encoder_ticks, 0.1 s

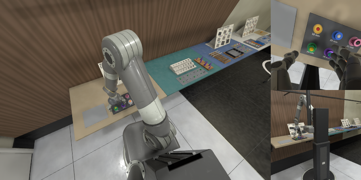R joints -25 31 4 128 -12 24 92, 420 203 79, 0 0 -100, 44 -90 0, 108, tips 0 -71 176, 30 59 178, 0 61 178, -30 60 178. Torso joints 862. Base. Camera 9 137 871, 55 -16 -82, -28 -96 0
1759,2403,2097,3503,1913,2321,3095,108,0,-71,176,30,59,178,0,61,178,-30,60,178,862,0,0,2048

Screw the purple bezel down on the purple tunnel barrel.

1833,2407,2167,3506,1813,2326,2887,92,0,-62,176,30,47,178,0,50,178,-30,48,178,862,0,0,2048
